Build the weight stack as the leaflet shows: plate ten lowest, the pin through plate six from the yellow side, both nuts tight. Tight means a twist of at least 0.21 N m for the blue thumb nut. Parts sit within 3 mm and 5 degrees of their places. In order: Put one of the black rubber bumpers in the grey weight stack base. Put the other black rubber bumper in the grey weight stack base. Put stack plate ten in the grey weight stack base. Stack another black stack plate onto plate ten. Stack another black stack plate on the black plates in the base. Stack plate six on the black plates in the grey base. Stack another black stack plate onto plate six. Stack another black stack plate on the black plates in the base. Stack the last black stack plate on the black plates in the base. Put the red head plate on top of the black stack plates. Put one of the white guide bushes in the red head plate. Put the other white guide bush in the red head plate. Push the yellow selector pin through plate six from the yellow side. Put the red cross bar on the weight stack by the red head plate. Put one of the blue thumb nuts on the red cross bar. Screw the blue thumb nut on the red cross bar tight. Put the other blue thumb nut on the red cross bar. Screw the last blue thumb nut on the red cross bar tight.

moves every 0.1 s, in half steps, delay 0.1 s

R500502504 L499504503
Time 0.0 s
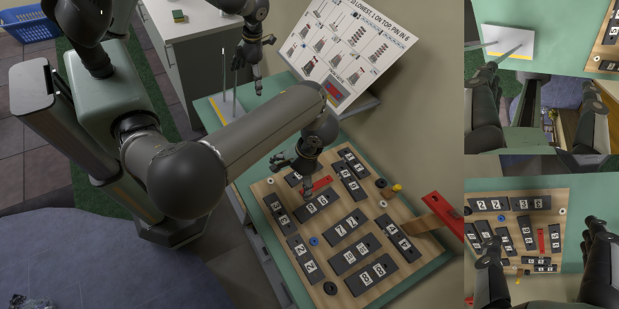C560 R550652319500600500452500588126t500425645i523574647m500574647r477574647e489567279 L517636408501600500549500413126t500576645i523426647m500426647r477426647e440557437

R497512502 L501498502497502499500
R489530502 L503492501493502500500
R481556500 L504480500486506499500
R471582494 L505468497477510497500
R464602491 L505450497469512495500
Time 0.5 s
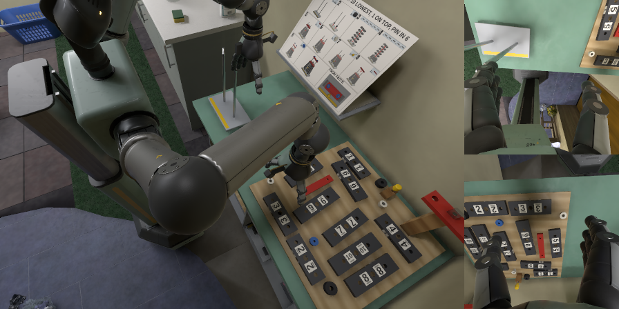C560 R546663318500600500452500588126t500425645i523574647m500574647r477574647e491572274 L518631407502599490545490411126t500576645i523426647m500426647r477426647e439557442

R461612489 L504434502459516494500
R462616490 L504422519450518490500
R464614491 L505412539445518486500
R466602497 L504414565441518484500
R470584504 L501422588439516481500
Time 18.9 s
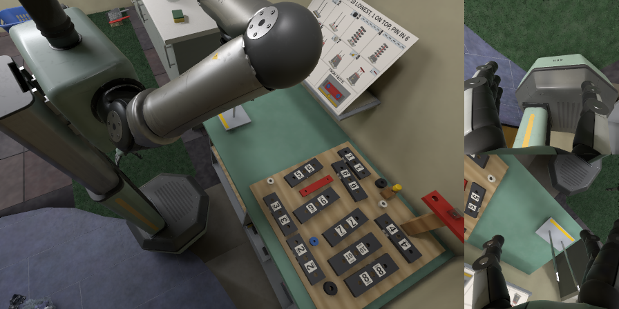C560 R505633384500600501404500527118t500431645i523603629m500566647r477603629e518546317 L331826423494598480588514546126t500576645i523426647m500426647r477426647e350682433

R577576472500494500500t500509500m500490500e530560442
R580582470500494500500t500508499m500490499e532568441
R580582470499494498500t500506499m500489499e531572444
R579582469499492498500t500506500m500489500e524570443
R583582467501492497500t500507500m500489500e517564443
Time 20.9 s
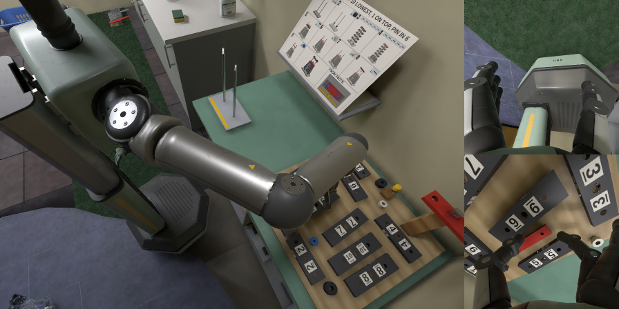C560 R583696316500600501400500502052t500463645i523603629m500533646r477603629e525596283 L331826423494598480588514546126t500576645i523426647m500426647r477426647e350682433

R530516391500494500500
R525514387498494501500
R520512385497494499500
R515508381499494498500
R510506377499494498500e500520496
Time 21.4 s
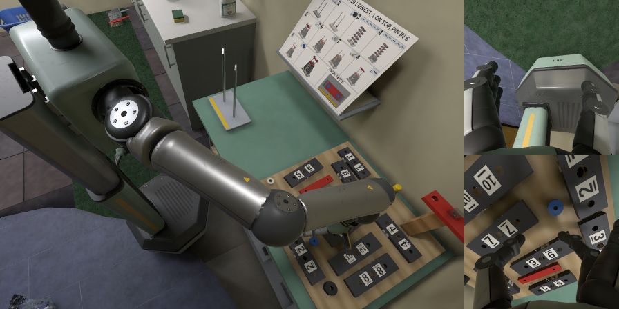C560 R590699284500600501400500497052t500464645i523603629m500533646r477603629e522599277 L331826423494598480588514546126t500576645i523426647m500426647r477426647e350682433

R503506381500494500500e503522510
R496506385498496501500
R494502394498496501500
R491502412500498500500
R490502433500500500500e529546552
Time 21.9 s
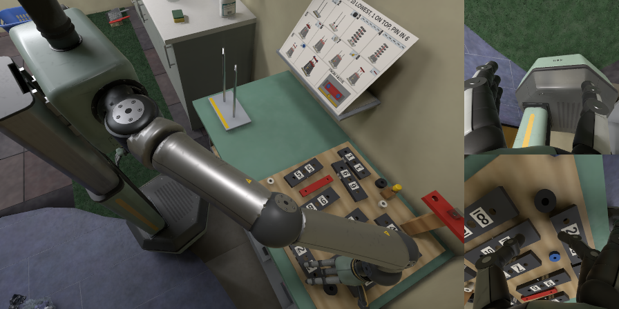C560 R591700253499600501400499493052t500464645i523603629m500533646r477603629e524604280 L331826423494598480588514546126t500576645i523426647m500426647r477426647e350682433

R490500464e521542543
R489498490e511530526
R488498503e504518511
Re501516506
hold
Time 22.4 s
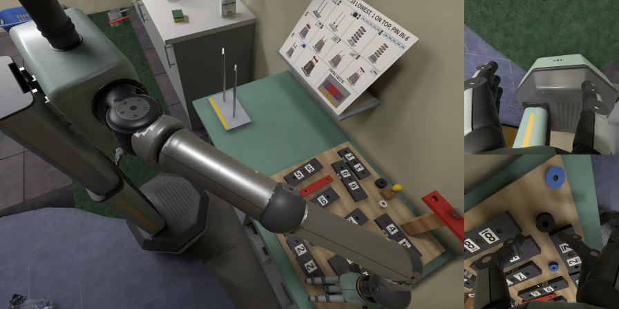C560 R592700247499600501400499492052t500464645i523603629m500534646r477603629e527608285 L331826423494598480588514546126t500576645i523426647m500426647r477426647e350682433

hold
R484508508
R481518507
R477534504
R477544504501500497500
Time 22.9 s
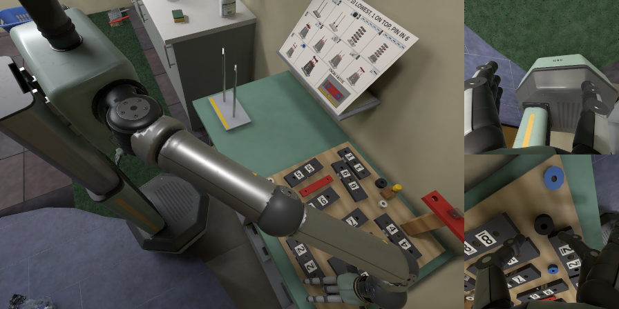C560 R590704246499600501400499492052t500464645i523603629m500534646r477603629e525608283 L331826423494598480588514546126t500576645i523426647m500426647r477426647e349682433

R480544505
R484536508
R489522509
R491512508t500502500m500499500
Rt500505500m500495500
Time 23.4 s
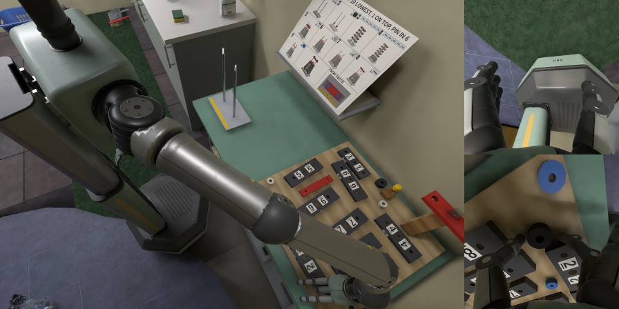C560 R589712246500600501400500492052t500464645i523603629m500533646r477603629e524611281 L331826423494598480588514546126t500576645i523426647m500426647r477426647e349682433

Rt500508500m500492500
Rt500511500m500489500
Rt500501500m500499500
Rt500505499i500497502m500493499r500497502
Rt500508498i500494505m500488497r500494505
R491498508t500512497i500494505m500483495r500494505
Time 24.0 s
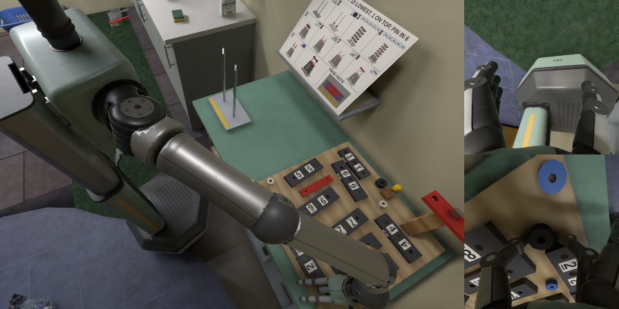C560 R589712246500600501400500492036t500472645i523601630m500525646r477601630e524611281 L331826423494598480588514546126t500576645i523426647m500426647r477426647e349682433

Ri500494505r500494505
Rt500512497i500494505m500485495r500494505
Ri500493505r500493505
Ri500493504m500484495r500493504
Ri500493504r500493504
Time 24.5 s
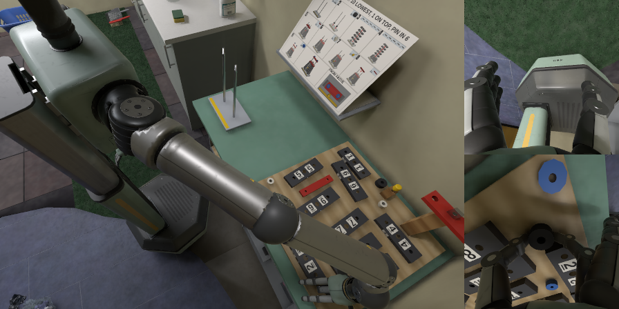C560 R589712246500600501400500492033t500473645i523592638m500524646r477592638e524611281 L331826423494598480588514546126t500576645i523426647m500426647r477426647e349682433

R491496508i500493504r500493504
R491488508i500493504r500493504
R491478512i500493504r500493504
R495462531500502500500i500493503r500493503
R501452556500504500500
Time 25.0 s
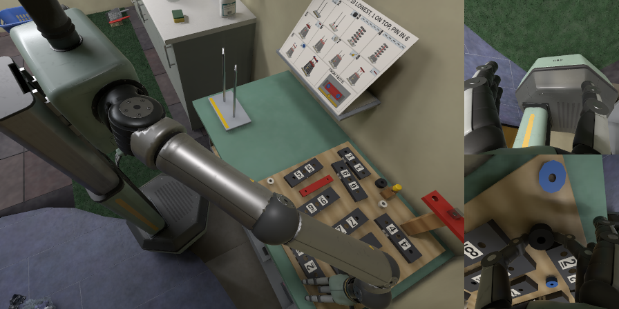C560 R589709247500600501400500492033t500473645i523582643m500524646r477582643e523608280 L331826423494598480588514546126t500576645i523426647m500426647r477426647e349682433

R507454585
R509464609498506501500
R507472617498506501500
R508478621500506500500
R505482625500506500500
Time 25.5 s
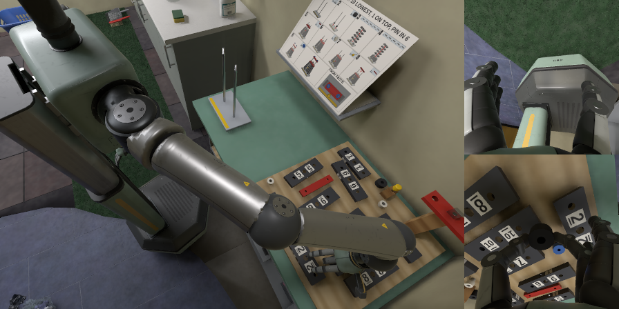C560 R593699271500600501400501496033t500473645i523577645m500524646r477577645e522602278 L331826423494598480588514546126t500576645i523426647m500426647r477426647e349682433

R500484628500506500500
R493486628500506500500
R488488624501506502500
R483488622501506502500
R477488621500506500500
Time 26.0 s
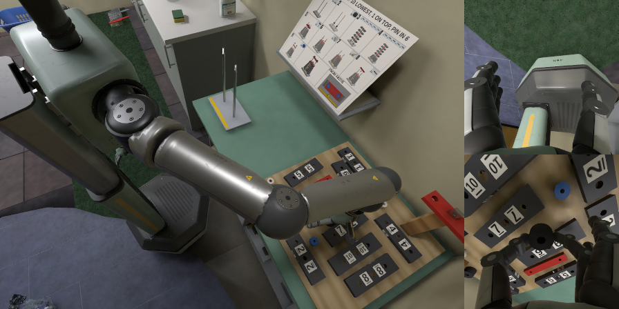C560 R592695305501600501400501502033t500473645i523577645m500524646r477577645e526601284 L331826423494598480588514546126t500576645i523426647m500426647r477426647e349682433

R470484616500506500500e514490527
R466480614501506502500 Le495494510
R462474612501506502500
R458468612e511476531 L498516504
R453460608500504500500e511458531
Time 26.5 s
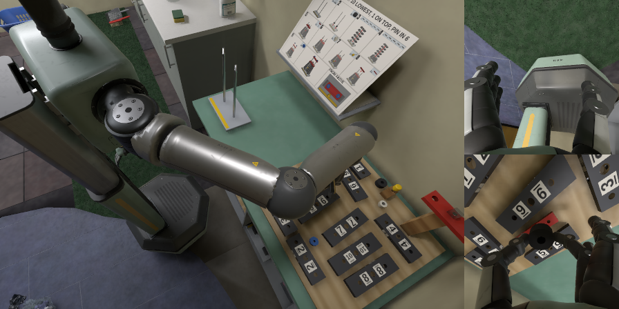C560 R584689335501600501400501508033t500473645i523577645m500524646r477577645e531597293 L331826423494598480588514546126t500576645i523426647m500426647r477426647e350682433

R451454602500506500500e509456530
R450450595501506502500e507456531
R448446592501506502500e504454530
R445440591499506503500e503452536
R442434593498506501500e500450539
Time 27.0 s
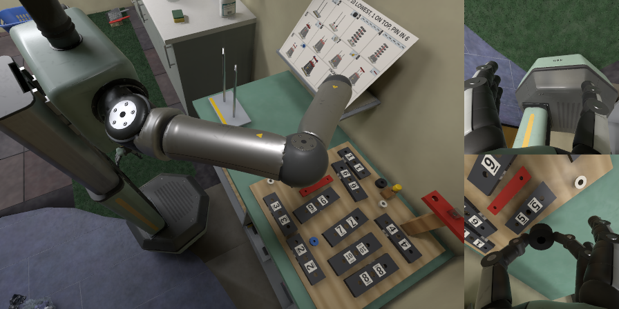C560 R570675361501600501401501513033t500473645i523577645m500524646r477577645e533583305 L331826423494598480588514546126t500576645i523426647m500426647r477426647e350682432

R442432591500506500500e496444540
R443434588501506502500e490438538
R443434583501506502500e488442538
R442434582498506501500e483442538
R439432585498504501500e476436545
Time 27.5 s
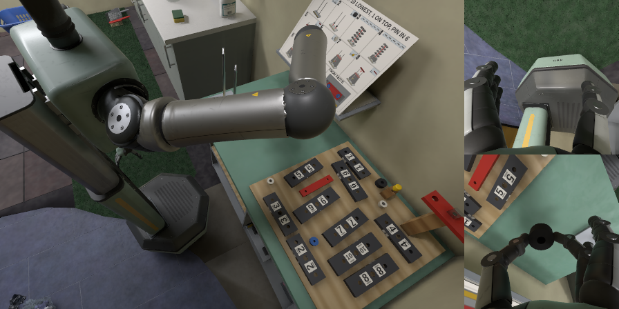C560 R554656384501600501402501519033t500473645i523577645m500524646r477577645e531566322 L331826423494598480588514546126t500576645i523426647m500426647r477426647e350682432

R438434587501504502500e473440544
R437436585501506502500e472446543
R437442582500506500500e467448543
R437444585500506500500e465454547
R435448586498506501500e462458546
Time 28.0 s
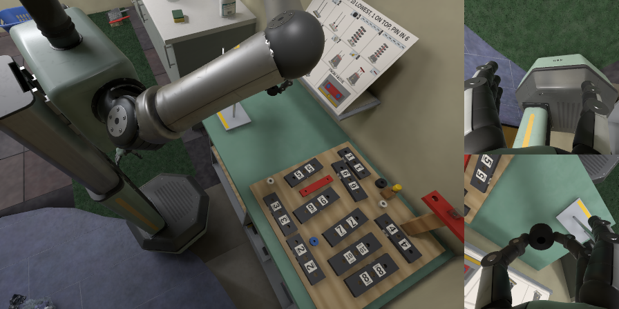C560 R537638406501600501403501524033t500473645i523577645m500524646r477577645e521551340 L331826423494598480588514546126t500576645i523426647m500426647r477426647e350682433

R430452589e457458549
R428458590500502500500e457466549
R425466592e461480552
R422472596e454478556
R422484596e448480557
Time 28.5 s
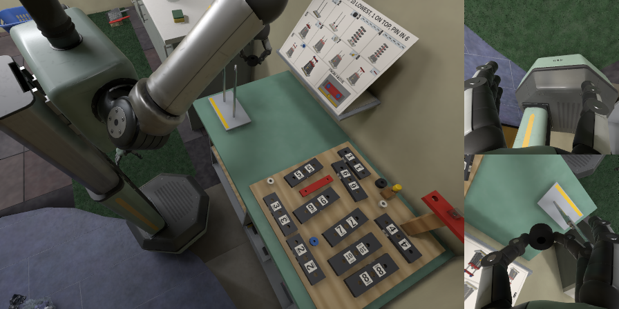C560 R517626430501600500404501527033t500473645i523577645m500524646r477577645e506543362 L331826423494598480588514546126t500576645i523426647m500426647r477426647e350682433

R422490596501500502500e450490556
R421500594e454502556
R424508590
R434514577
R450514560
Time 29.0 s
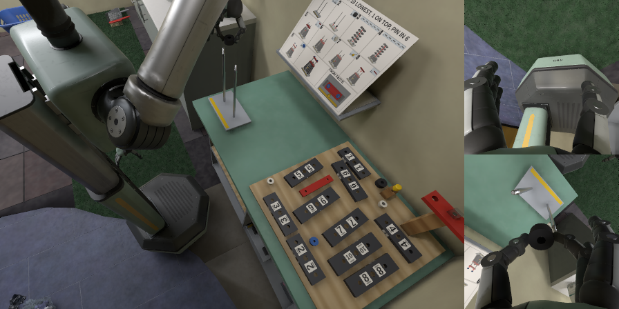C560 R495624454500600500404500527033t500473645i523577645m500524646r477577645e489545383 L331826423494598480588514546126t500576645i523426647m500426647r477426647e350682433

R470510539500500500500
R488506519
R498504508
hold
hold
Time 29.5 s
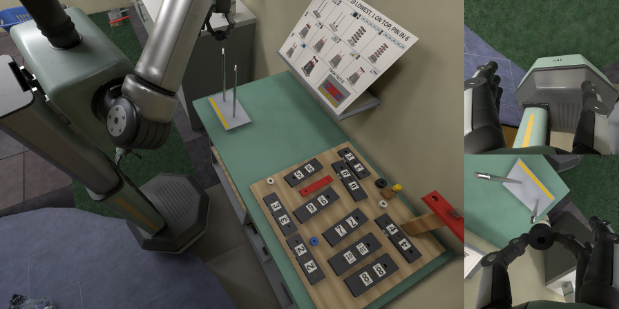C560 R490626460500600500404500527033t500473645i523577645m500524646r477577645e485547387 L331826423494598480588514546126t500576645i523426647m500426647r477426647e350682433

hold
R505512501
R512520497
R516532492501500502500
R520540490
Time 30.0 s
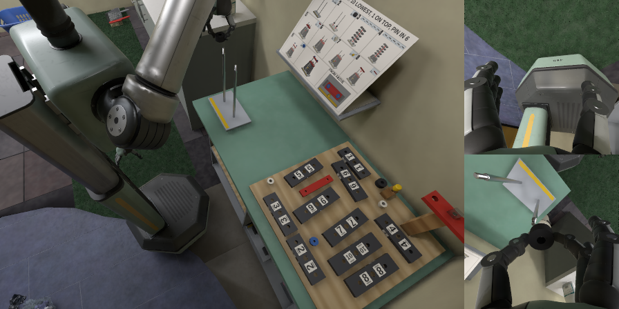C560 R491628459500600501404500527033t500473645i523577645m500524646r477577645e489548386 L331826423494598480588514546126t500576645i523426647m500426647r477426647e350682433

R515540493
R507534500
R500532504
R500532504502500499500
R502534503506500499500
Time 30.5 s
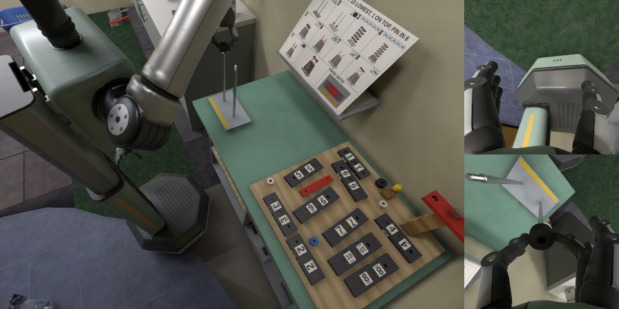C560 R493637457500600501404499527033t500473645i523577645m500524646r477577645e495552385 L331826423494598480588514546126t500576645i523426647m500426647r477426647e350682433

R503534501514502496500
R502532499528500492500
R499530498542500489500e581498409
R499530498550500486500e578502404
R497532499551500488500e570512414
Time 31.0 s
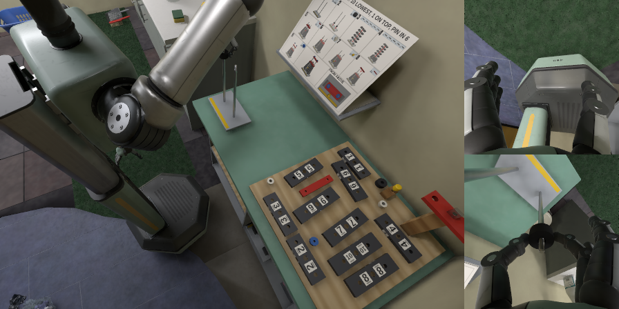C560 R494646456507596526404500527033t500473645i523577645m500524646r477577645e509555372 L331826423494598481588514546126t500576645i523426647m500426647r477426647e350682433

R498542501542500489500
R499554503530500491500
R500572504514500496500
R500586504503500501500
R501594506498500501500e520548506
